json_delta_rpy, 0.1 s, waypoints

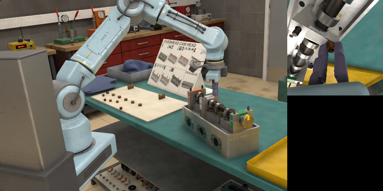R 417 -436 164, 0 -1 -100, 100 0 0, 12. Base. Camera -688 -627 535, 87 39 -32, 38 -92 -9

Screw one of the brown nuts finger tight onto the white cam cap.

{"arm": {"position": {"x": -0.5, "y": -1.5, "z": 0.0}, "rotation": {"roll": -0.1, "pitch": -0.3, "yaw": -13.0}, "grip": 0.01}}
